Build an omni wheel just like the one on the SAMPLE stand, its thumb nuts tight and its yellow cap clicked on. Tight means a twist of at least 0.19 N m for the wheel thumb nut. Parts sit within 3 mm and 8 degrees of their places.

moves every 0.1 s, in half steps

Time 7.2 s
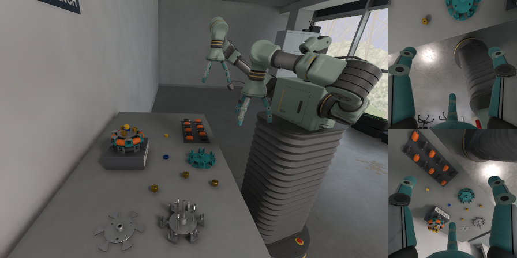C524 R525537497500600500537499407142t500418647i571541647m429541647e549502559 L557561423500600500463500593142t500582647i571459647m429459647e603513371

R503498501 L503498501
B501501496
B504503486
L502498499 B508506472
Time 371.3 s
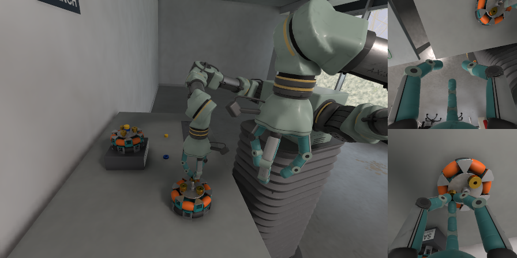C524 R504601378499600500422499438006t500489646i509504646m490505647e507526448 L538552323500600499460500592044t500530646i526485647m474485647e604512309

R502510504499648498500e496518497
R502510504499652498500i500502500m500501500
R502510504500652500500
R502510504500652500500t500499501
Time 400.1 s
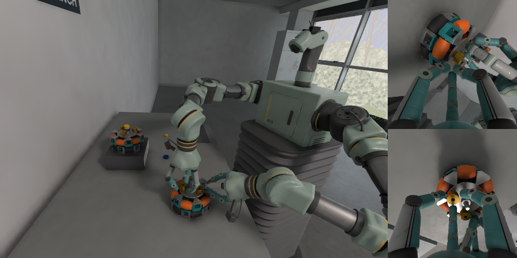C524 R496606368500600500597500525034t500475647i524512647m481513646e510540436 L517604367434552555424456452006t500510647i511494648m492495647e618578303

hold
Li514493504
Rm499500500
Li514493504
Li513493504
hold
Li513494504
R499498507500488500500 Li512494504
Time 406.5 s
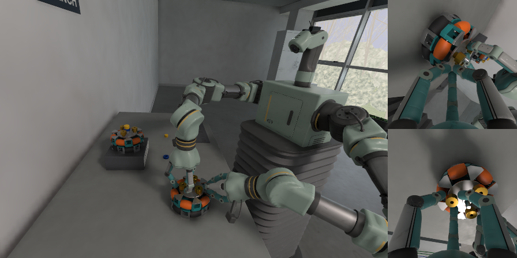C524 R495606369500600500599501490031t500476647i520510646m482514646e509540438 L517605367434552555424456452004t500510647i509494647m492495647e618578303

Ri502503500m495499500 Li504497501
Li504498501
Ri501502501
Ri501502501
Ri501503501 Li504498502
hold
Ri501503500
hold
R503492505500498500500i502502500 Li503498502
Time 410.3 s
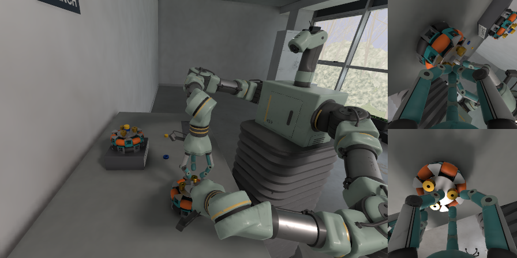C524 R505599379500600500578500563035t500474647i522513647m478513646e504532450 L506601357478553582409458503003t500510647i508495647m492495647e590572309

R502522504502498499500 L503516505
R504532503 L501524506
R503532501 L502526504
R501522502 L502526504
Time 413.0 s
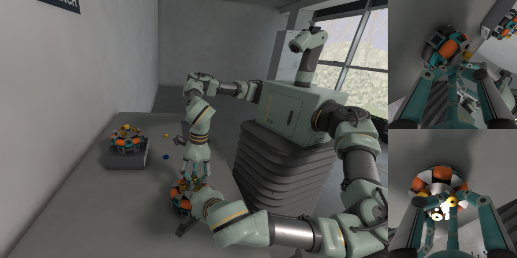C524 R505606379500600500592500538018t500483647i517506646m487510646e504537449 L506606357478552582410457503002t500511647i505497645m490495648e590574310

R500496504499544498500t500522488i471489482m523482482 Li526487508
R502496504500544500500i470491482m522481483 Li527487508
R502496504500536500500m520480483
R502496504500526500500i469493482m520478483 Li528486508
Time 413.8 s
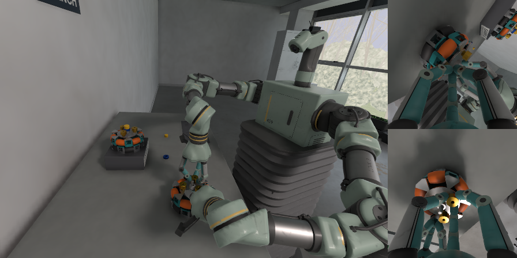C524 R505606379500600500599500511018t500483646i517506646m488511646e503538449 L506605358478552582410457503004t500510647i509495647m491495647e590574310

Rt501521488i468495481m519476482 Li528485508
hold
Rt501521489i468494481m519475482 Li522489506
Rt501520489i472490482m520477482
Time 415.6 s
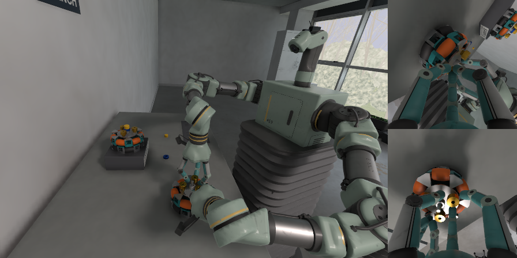C524 R505606379500600500594500534034t500475647i522513647m479513647e504537449 L506605358478552582410457503005t500510647i510494648m492495647e590574310

R499496503500430500500 L502506504
R499496503500442500500 Li512494504
R501498502500462500500
R501498502500480500500 Li512494504
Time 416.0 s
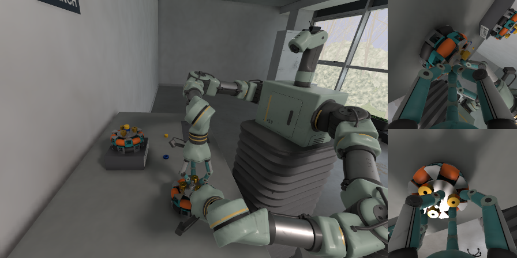C524 R505605379500600500578500562034t500475647i522513647m478513647e504536449 L506605358478552582410457503004t500510647i510495647m492495647e590574310

hold
Li511494503
hold
Rt500501500i499499500m501499500
Rt500505500i496497500m504497500 Li511494504
Li510494504
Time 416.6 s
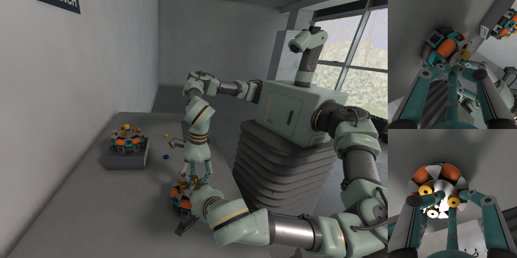C524 R505606379500600500577500563032t500476647i521512647m479512647e504536448 L506605358478552582410457503004t500510647i509495646m492495647e590574310

Rt500505500i496497500m504497500
Rt500505500i495497500m505497500
Rt500505500
Rt500505500i500500499m501500500 Li510495505
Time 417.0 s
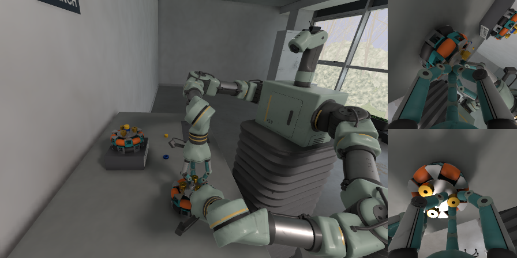C524 R505605379500600500577500563022t500483647i517510647m483509647e504536449 L506605358478552582410457503004t500510647i509495646m492495647e590574310

Rt500501499i497499498m503499498
Rt500509495i486492493m514492493 Li509495505
Rt500516491i476487487m523487486 Li509495504
Rt500521488i472484481m528484481
R502498504500508500500t500520489m527486482
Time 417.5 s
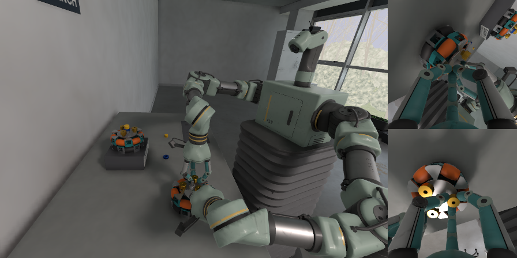C524 R505606379500600501577499563018t500485646i516509646m484508646e504536449 L506605357478552582410457503004t500510647i509495647m492495647e590574310

R501496502500522500500i473485482 Li509495503
R501496502500536500500
R501496502500542500500m527487482
R502496504498544501500 Li509495503
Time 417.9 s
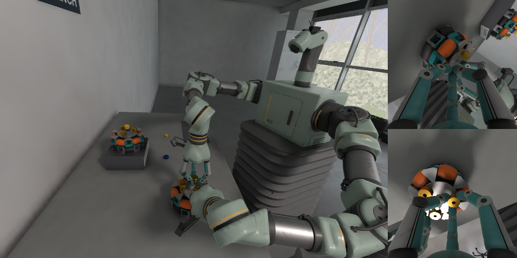C524 R505606379500600501587499549017t500486646i517507646m486509646e504536448 L506605357478552582410457503003t500510647i508495647m492495647e590574310

R502496504498544501500
R502496504500544500500i470490483m524483483
R502496504500544500500
R502496504500544500500i469493482m522481483
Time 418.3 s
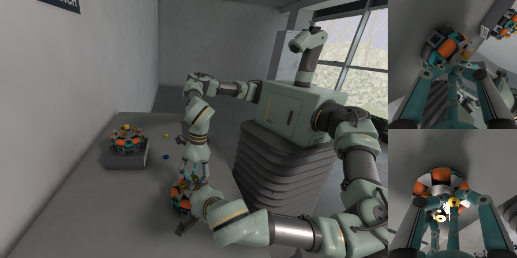C524 R505606379500600500596500528017t500486646i519504646m488511646e504537449 L506605357478552582410457503003t500510647i508495647m492495647e590574310

R502496504500544500500
R502496504500538500500i467496482m520478483
R502496504500530500500
R502496504500522500500i465498482m518475483
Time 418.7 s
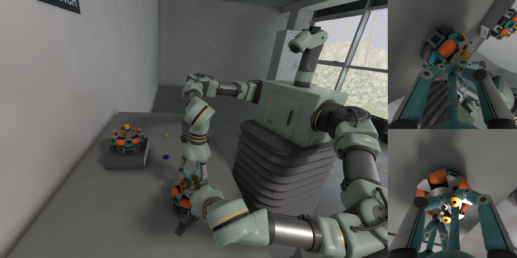C524 R505606379500600501600500505017t500487645i519503646m489513646e504538449 L506605358478552582410457503003t500510647i508496647m492495647e590574310

R502496504498516501500
R502498504500498500500t501517490i464500481m518474482 L502498504
R501498502500494500500
Rt501517490i463501481m517473482 Li508494504
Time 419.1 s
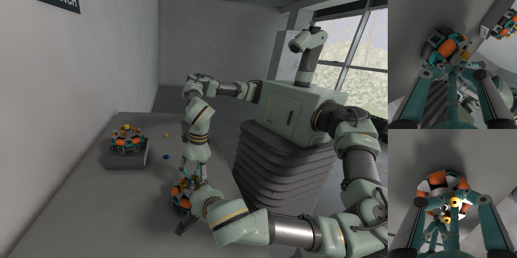C524 R505606379501600501600499501017t500487645i519503646m489512646e504538449 L506605358478552582410457503004t500510647i510495647m492495647e590574310

Li507495503
Rt501517490i463502480m518474482 Li506495503
Rt501514492i466497482m516477485
Rt500506497i486498494m508492495 Li505495503
Rt500499500i501500500m500501500
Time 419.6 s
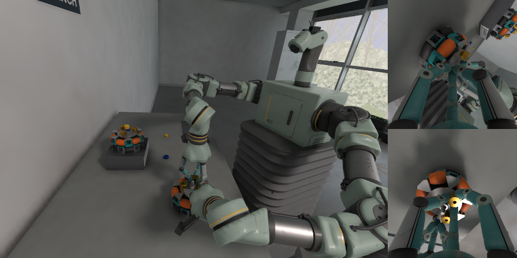C524 R505606379501600501600499501018t500486645i520503646m488512646e504538449 L506605358478552582410457503005t500510647i510495648m492495647e590574310

Rt500498500i501501500m499501500 Li504496502
Rt500497500i502502500m497500500
R502498504t500496500i502503500m496500500 L502500504i504496502
Rt500492501i503506500m493501500 Li504496502
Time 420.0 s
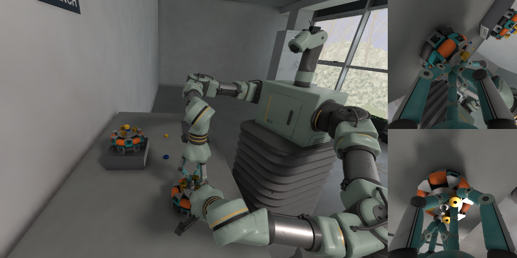C524 R505606379500600501600500501025t500482645i523506647m484513646e504538449 L506605358478552582410457503004t500510647i509495647m492495647e590574310

Rt500493501i501508500m494500500 Li503496502
Rt500495501i499505500
Rt500497500i498503500
Rm498499500 Li503497501
Rt500499500m498499501
hold
Li502497501
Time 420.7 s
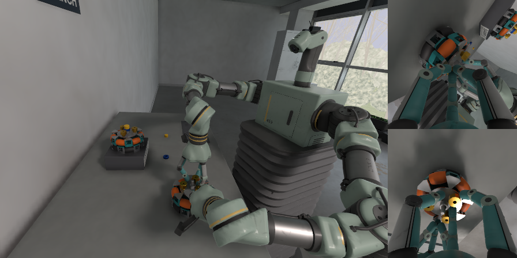C524 R505606379501600501600499501034t500475646i522512647m479513647e504538449 L506605358478552582410457503004t500510647i509495647m492495647e590574310

Rm498499500
hold
Rt500502500i498499500m501497500 Lt500502500i504496501m498499500
R500484504497498499500t500504500i496498500m504497500 L502484504498500501500t500510500i512491501m491495500
R500468504495496498500t500504500i496498500 L503468505496502502500t500515500i519488500m487492500
R496464511478484495500t500504500i495498500m505497500 L503460507481510511500i520487500
R492472517457468494500t500504500i500500499m505498500 L504464514463520520500i513493499
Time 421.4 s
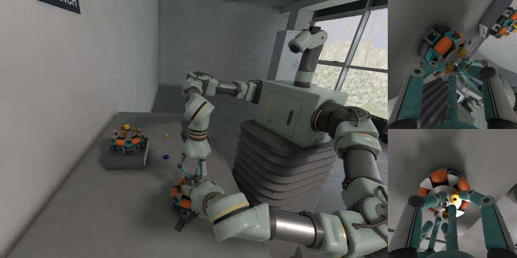C524 R504602379501600497600499504026t500479646i519511647m482510647e503536451 L506602358478554581411455506032t500523647i523485647m481489647e590572309

R488486526437454492500t500504500m505498500 L505474520444534527500i501501500
R484492527425446496500t500504500i502501500m505497500 L504480527432544530500i495504500
R484498527422446499500t500504500m505497500 L504484527425554529500
R487500524425450505500t500504500m505497499 L505486524423560525500i496503500
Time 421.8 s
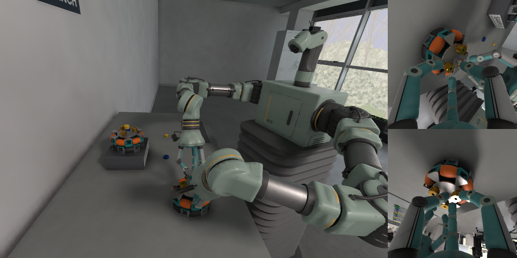C524 R502600382511591460594503533019t500484646i520511646m488507647e495548476 L507599361484577561425450543036t500525647i524486647m479487647e585561309

R490502520429458509500t500504500m504498500 L505488524427564519500
R491502518433464512500t500504500 L505490524429566514500
R491502518440470513500t500501499i497498499m502499499 L506494526433568508500
R491502518444474513500t500507496i488494495m510494494 L506496526435566502500
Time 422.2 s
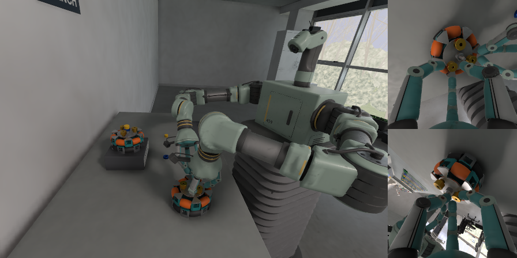C524 R500600384519569430584526548013t500489646i520511647m492505647e496565495 L508598364493596528455472585034t500525647i522487647m478487647e575546315

R493502514455482512500t500502500i496498500m500499500 L506498522445558497500
R495502509467488509500i498499501m498501501 L505500515457546494500
R499498503481494507500i500500502 L504502509473528495500
R500498500t500500501i498498501 L504500503488514497500
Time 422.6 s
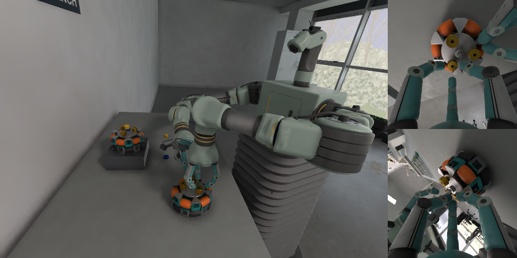C524 R499601386522554419577542548008t500490646i515509646m493505646e499575502 L508599366500600501482499598034t500525647i522487647m478487647e566536324

Ri496498500
Ri496498500
R504498500i496498500
Rt500506497i494496496m506496496
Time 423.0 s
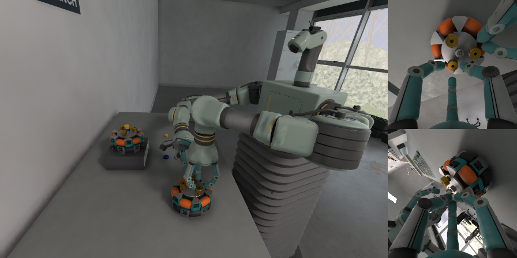C524 R499600385521553418577543548005t500490647i510506647m492505646e499576503 L508599366500600500484500599034t500525647i522487647m478487647e566535325

R511504504500504500500t500500499i498499500m500500501 L504500503500504500500
R518512505499510498500t500499500m499500501 L504504503500510500500
R520520506499512498500 L504512503500512500500
R513524505 L504520503500510500500
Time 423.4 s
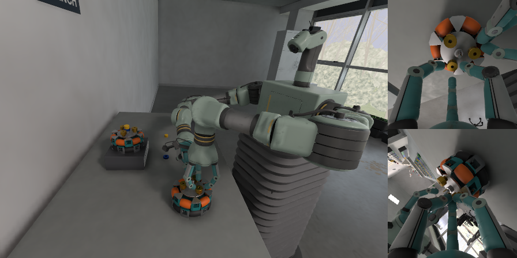C524 R501603386518553417579542544003t500491646i509505646m492505647e500577504 L509600366500600500489500599034t500525647i522487647m478487647e566536325

R505526502 L503528501
R504528500 L503532501
R504522498 L503524501
hold
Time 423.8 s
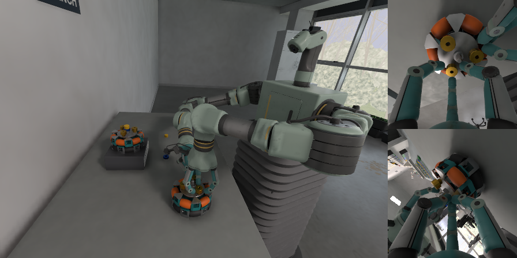C524 R501606387517552417580542543001t500490647i504503644m491504647e501579505 L509605366500600500491500600034t500525647i522487647m478487647e565539325

Ri505502503
Ri507503504
Ri509504505
Ri510505505
Ri511505505
Ri512506506 L503498496
Ri513507506 L502500495
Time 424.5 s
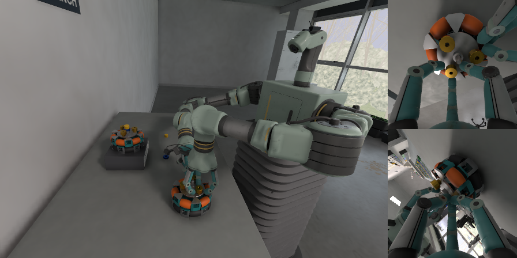C524 R501607387517553417580542543001t500489647i503502644m490505647e501580505 L509605366500600500491500600034t500525647i522487647m478487647e565539325

Ri514507507
Ri515508507
Ri516508507 L503498496
Ri517508507
Ri518509507
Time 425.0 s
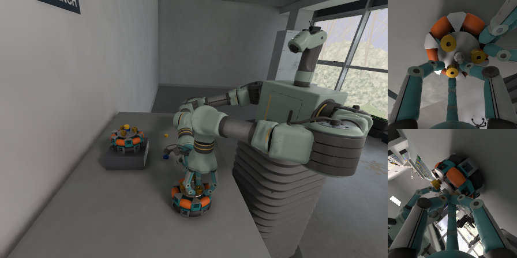C524 R501606387517553417580543543001t500489647i503502645m490505647e501579505 L509606366500600500491500600034t500525647i522487647m478487647e565539324

Ri519509507 Lt500495500i496502500m505503500
Ri520510507
Ri520510507 Lt500495500i496502500m505503500
Ri521510507 Lt500495500i495503500m506503499
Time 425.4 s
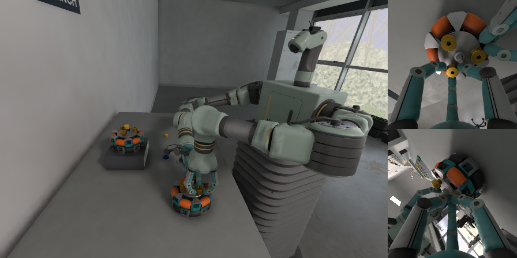C524 R501606387517553417580543543002t500489647i504503645m490505647e501579505 L509605366500600500491500600026t500521647i519489647m482489647e565539324

Ri522511508 Lt500495500m505503500
R504512498 Lt500499500i495503500m505503500
Ri523512508 Lt500494497i493504496m507505496
Ri523512508 Lt500486493i483510490m517510489
Ri524512508 Lt500478488i475515482m525515481
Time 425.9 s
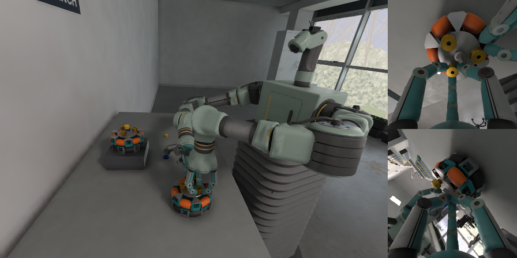C524 R501606386517552417580543543002t500489647i505503645m490505647e501579505 L509605366500600500491500600019t500518647i516491647m486492647e565539324

Lt500481490i479513486m521512485
Ri525513508 L500498500500504500500t500484492i483511489m518510489
Ri526513508 L500496500500518500500
Ri527513508 L502496499500532500500
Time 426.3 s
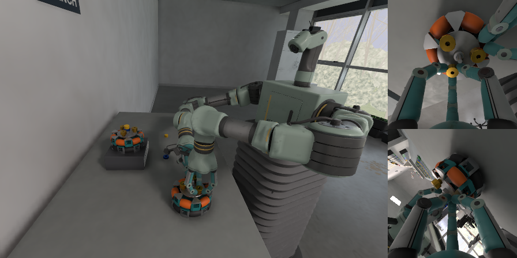C524 R501606386517552416580543543002t500489647i505503645m491505647e501579505 L509606366500600500496500600018t500518646i515490646m486493646e565539324

Ri527514508 L502496499500540500500i483513489
Ri527514508 L502498499500544500500t500482491i481515487m522510486
Ri528514508 L502498499500544500500t500480489i479517485m525511484
L503496501501542502500t500479488i478519483m527511482
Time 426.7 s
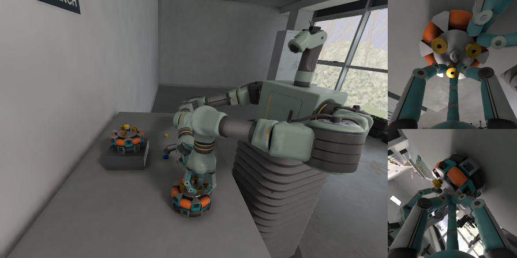C524 R501606386517552416580543543002t500490647i506504646m491505647e501579505 L509606366500600500521500598018t500518646i513489646m485495646e565538325

Ri529514508 L503496501500532500500m528509482
L502496499500524500500i479520484
Ri530515508 L502496499500518500500i480521483m529508482
L502496499500516500500
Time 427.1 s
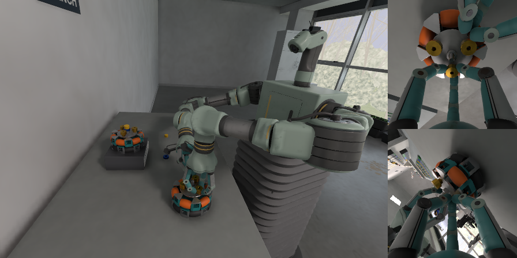C524 R501606386517552416580543543003t500490647i506504646m491505647e501579505 L509606366500600500535500594018t500517646i514488646m485496646e565537325

Ri530515508 L502496499500516500500i480522483m529506482
Ri530515508 L500496500500516500500
Ri530515508 L500496500500516500500t500480490i479524483m528504484
L500496500500514500500
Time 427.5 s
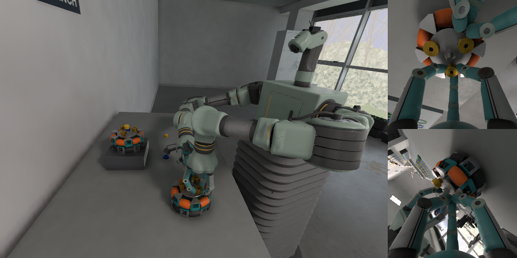C524 R501606386517552416580543543003t500490647i507504646m491505647e501579505 L509606366500600500543500590017t500516646i515487646m486496645e565537325

Ri531515508 L501496502500514500500i480525482m528503483
Ri531516508 L501496502500516500500
L501498502500516500500i480527482m528503484
L501498502500516500500
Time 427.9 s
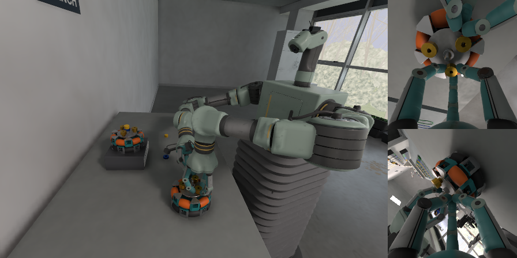C524 R501606386517552416580543543003t500490647i507504646m491505647e501579505 L509606365500600500550500586017t500516646i515488646m488494645e565536325

Ri531516508 L502496504500516500500i480527481m528502483
L502498504500516500500i480528481m526506484
L502498504500516500500
Ri531516507 L502498504500516500500
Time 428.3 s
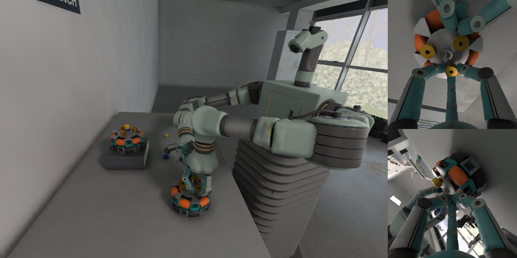C524 R501605386517552416580543543003t500490646i508504647m491505647e500579505 L509606365499600500557501582017t500516646i515488646m489491645e565536325

L502498504500516500500t500480489m524507485
L502498504500516500500
L502498504502516499500
R502498499500500500500 L500498500500496500500i481529481m523506486
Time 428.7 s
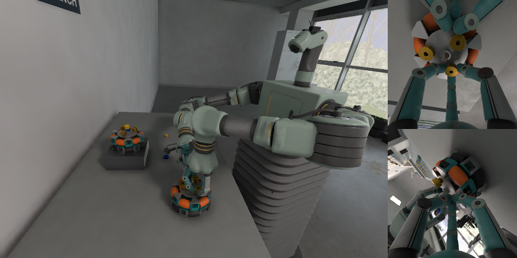C524 R501605386517552416580543543003t500490646i508505647m491505647e500579505 L509606365499600500564500577017t500516646i515488646m489492645e565535325

Ri532516507
hold
Ri526512505 L503498501
Ri524511505
R502512504i522510505 Lt500487494i484517489m513504493
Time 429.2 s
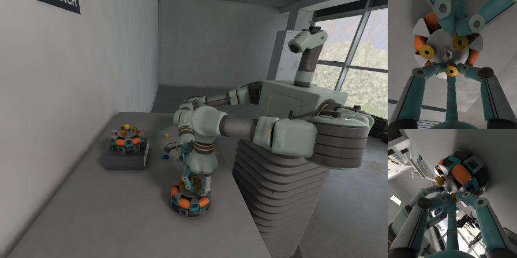C524 R501604386516552416579543543008t500490646i514509649m491505647e500578505 L509606365499600500560501580017t500517646i516489646m490492645e565535325

Ri521509505 Lt500498499i498503499m502501499
Ri519508504 Lt500501500i501500500m499499500
Ri518507504 Lt500502500i502500500m498499500
Ri517507504 Lt500503500i503500500m498498500
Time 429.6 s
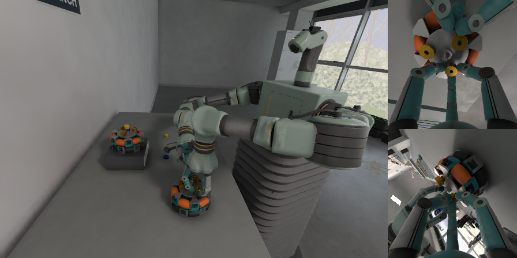C524 R501604386517552416579543543008t500490646i514508649m491505647e500578505 L509606365499600500560501580022t500519646i518487647m487491645e566535325

Ri516506504 Lt500506500i505499500m494496500
R501510502i515506504 Li505499499m493496500
Ri514505504 Li504500499m493498501
Ri513505504 Li501501500m495499501
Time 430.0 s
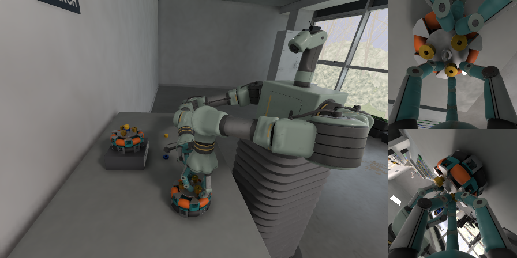C524 R501604386517552416580543543007t500490646i512507649m491505647e500579505 L509606365499600500560501580033t500525646i523486646m481488646e565535325

Ri513505504
Ri512504503 L501498502500490500500
Ri512504503 L501498502500464500500
Ri511504503 L502498504500434500500
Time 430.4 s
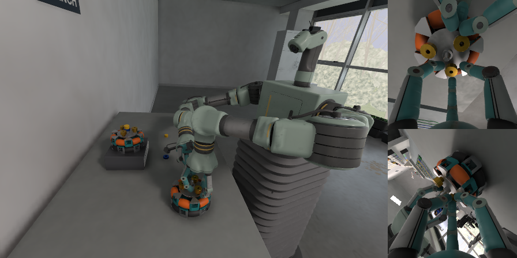C524 R501605386517552416580543543006t500490646i511506648m491505647e500579505 L509606365499600499551501586034t500525646i522487647m479487646e565536325

Ri511504503 L503498505500410500500
Ri510503503 L504498505500404500500
L504498503500418500500
Ri510503503 L504498503502440499500
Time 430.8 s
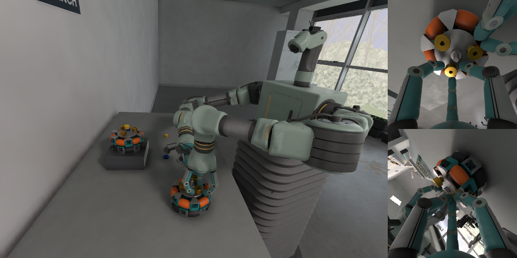C524 R501605386517552416580543543005t500490646i510506648m491505647e500579505 L509605366500600499501501600034t500525646i522487647m479487646e565538325

Ri509503503
L503498501500486500500
Ri508503503 L502498499
Ri508502503
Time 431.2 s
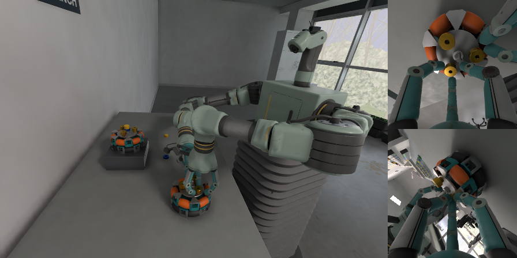C524 R501605386517552416580543543005t500490646i510505647m491505647e500579505 L509606366500600500491500600034t500525646i522487647m479487646e565538325

hold
Ri508502503 Lt500495500i495503500m504502500
Ri508502503
Ri507502503 Lt500495500i495503500m504503500
Lt500495500i499500499m504503500
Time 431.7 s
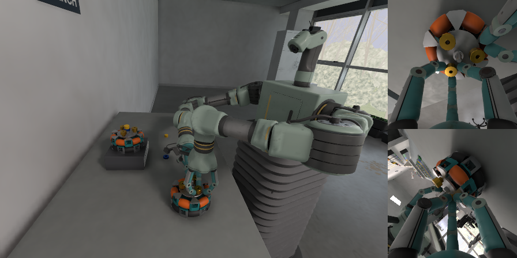C524 R501605386517552416580543543004t500490646i509505647m491505647e500579505 L509606366500600499491501600025t500519646i519489648m483490646e565538325

Ri507502503 Lt500495500i500500499m504503500
Lt500495500m504502500
Lt500501500m504502500
Ri507502502 Lm504502500
Ri506502502 Lt500499500m500501500
Lt500491497i491506496m508505496
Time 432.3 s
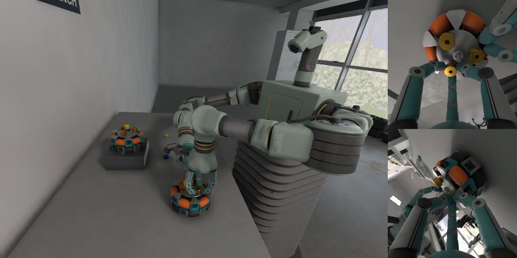C524 R501605386517552416580543543004t500490646i509505647m491505647e500579505 L509606366500600500491500600022t500518647i520488647m487492647e565538325

Lt500485494i484510492m515509491
Lt500484492i481511490m517510489
L502498499500506500500t500484492i481511490m518510489
L500498500500520500500i481512489m518510488
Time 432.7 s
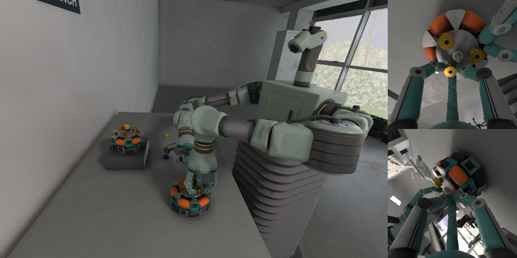C524 R501605386517552416580543543004t500490646i509505647m491505647e500579505 L509606366500600500493500600018t500515647i519488646m488493646e565538325

Ri506501502 L500496500500532500500t500484492i480512489
L502496499500540500500m519510488
Ri505501502 L503496501500544500500t500483491i481514489m520510487
L503498501500544500500t500482490i481516488m522509486
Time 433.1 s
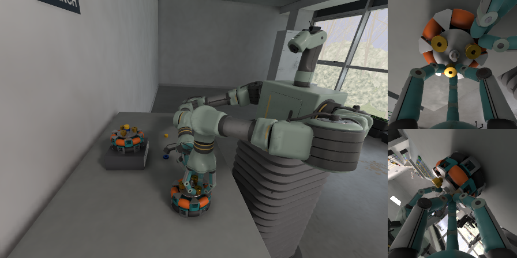C524 R501605386517552416580543543004t500490646i508505647m491505647e500579505 L509606366500600500516500599017t500515646i516486646m487495646e565537325

L503498501500544500500t500480489i480519486m525510484
L503496501500544500500t500479488i480521485m527509482
L503496501500542500500i481523484
Ri505502502 L501496502501532502500i481525484m525506483
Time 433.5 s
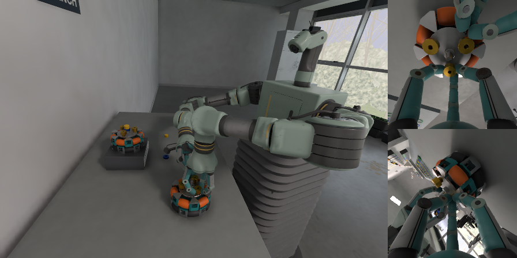C524 R501605386517553417580543543004t500490646i509504647m491505647e500579505 L509606366500600499540500592015t500513646i515483646m489498645e565536325

L500496504501522502500i481526484m524505485
L500496504500516500500i482527484m524503485
L500496504500516500500i483528484
L500496504500516500500i483530484m525502486
